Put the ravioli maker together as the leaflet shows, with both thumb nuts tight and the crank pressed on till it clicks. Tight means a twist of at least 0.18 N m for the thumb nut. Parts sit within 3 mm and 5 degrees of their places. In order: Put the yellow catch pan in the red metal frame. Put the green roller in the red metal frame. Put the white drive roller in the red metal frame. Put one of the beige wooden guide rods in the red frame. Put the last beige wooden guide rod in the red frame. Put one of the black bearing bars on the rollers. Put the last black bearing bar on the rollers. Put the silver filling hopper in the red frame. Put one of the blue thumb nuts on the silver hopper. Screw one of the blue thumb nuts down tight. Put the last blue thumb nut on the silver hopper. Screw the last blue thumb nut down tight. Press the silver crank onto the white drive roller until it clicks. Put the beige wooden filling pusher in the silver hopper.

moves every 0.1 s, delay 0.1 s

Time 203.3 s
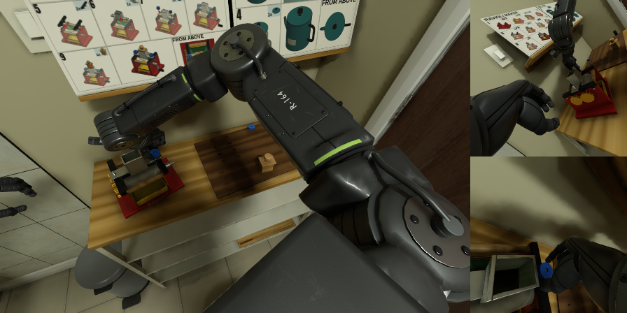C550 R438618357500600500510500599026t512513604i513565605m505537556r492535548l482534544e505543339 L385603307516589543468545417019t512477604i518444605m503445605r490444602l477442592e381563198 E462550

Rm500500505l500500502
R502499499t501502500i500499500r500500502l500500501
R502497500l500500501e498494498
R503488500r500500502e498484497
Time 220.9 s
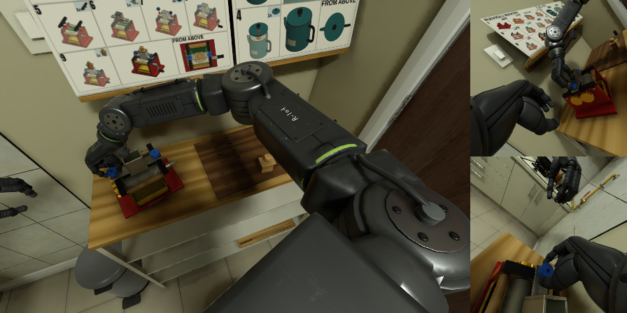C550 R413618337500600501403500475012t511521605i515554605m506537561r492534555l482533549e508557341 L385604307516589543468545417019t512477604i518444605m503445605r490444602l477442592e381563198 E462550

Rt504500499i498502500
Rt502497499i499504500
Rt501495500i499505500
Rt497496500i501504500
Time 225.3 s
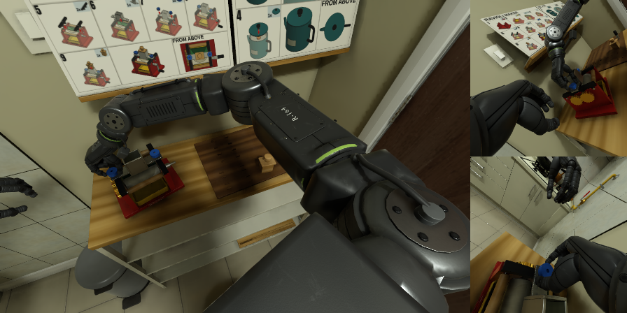C550 R413618337500600501403500475018t514518604i512559606m506537561r492534555l482533549e508557341 L385604307516589543468545417019t512477604i518444605m503445605r490444602l477442592e381563198 E462550

Rt485505500i514496500
Rt486508500i513493500
Rt493508500i506492500
Rt502510499i499490498
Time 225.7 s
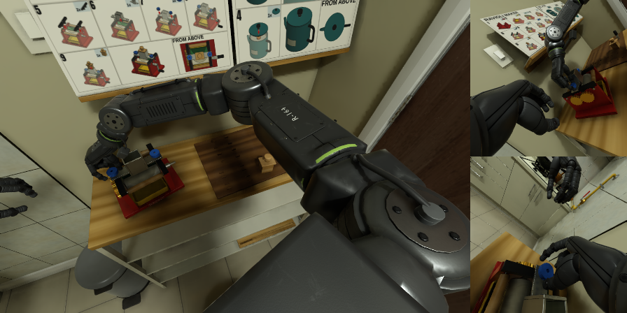C550 R413618337500600501403500475012t498522605i528555606m506537561r492534555l482533549e508557341 L385604307516589543468545417019t512477604i518444605m503445605r490444602l477442592e381563198 E462550

Rt508511499i494489497
Rt510509500i494492498
hold
Rt510507499i495495498
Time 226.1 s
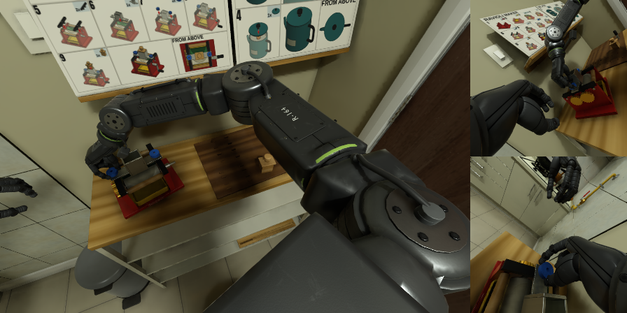C550 R413618337500600501403500475005t500525605i525549605m506537561r492534555l482533549e508557341 L385604307516589542468545417019t512477604i518444605m503445605r490444602l477442592e381563198 E462550

Rt511507498i495495497
Rt511508498i494495497
Rt512508497i494494497
Rt511509498i494493498
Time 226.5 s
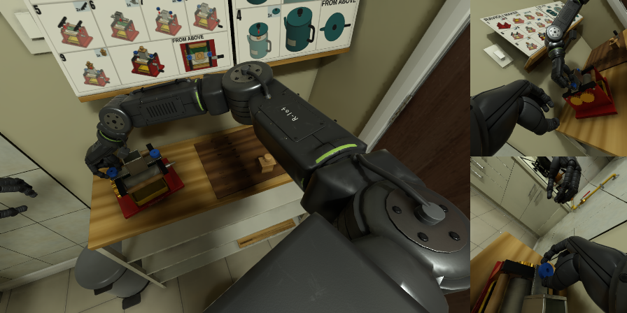C550 R413618337500600501403500475010t504522605i521552605m506537561r492534555l482533549e508557341 L385604307516589542468545417019t512477604i518444605m503445605r490444602l477442592e381563198 E462550

Rt511510497i495492497
Rt509511497
Rt505500500i497501500
Rt502498500i498503500
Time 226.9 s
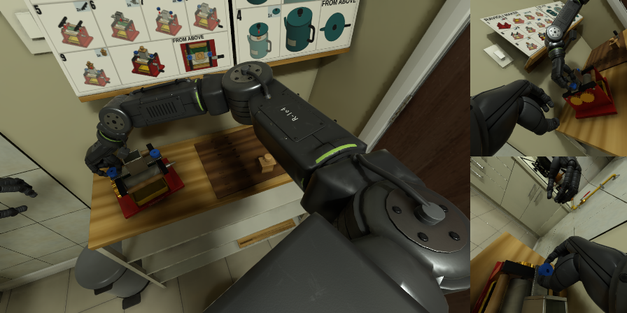C550 R413618337500600501403500475012t513521604i514555605m506537561r492534555l482533549e508557341 L385604307516589543468546417019t512477604i518444605m503445605r490444602l477442592e381563198 E462550

Rt501496500i498505500
Rt499497500i500504500
Rt493498500i507501500
Rt487502500i513497500
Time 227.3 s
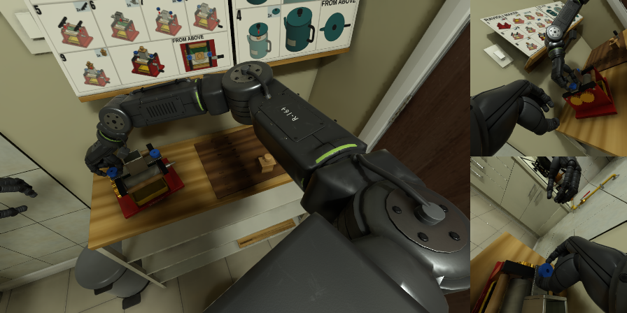C550 R413618337500600501403500475019t512517605i514560606m506537561r492534555l482533549e508557341 L385604307516589543468546417019t512477604i518444605m503445605r490444602l477442592e381563198 E462550

Rt484506500i514493500
Rt490508500i509493500
Rt498510499i501492499
Rt506511499i495490498
